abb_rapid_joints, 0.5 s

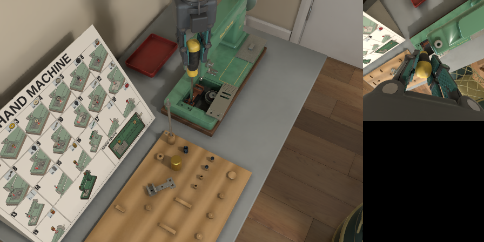R joints 119 13 58 69 127 79 105, 888 13 234, 0 2 -100, -87 -49 -1, 28. Torso joints 530. Base. Camera 727 605 840, 17 -54 -82, -96 -29 -1
MoveAbsJ [119.1,12.5,57.7,68.9,126.7,79.0,105.0], vmax, fine, tool0;
g_MoveTo 27.8;
Set_torso [530.0];
Set_base [0.0,0.0,0.0];

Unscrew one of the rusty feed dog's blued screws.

MoveAbsJ [116.6,13.7,62.1,68.6,122.6,81.6,75.1], vmax, fine, tool0;
g_MoveTo 0.0;
Set_base [0.0,0.1,0.0];
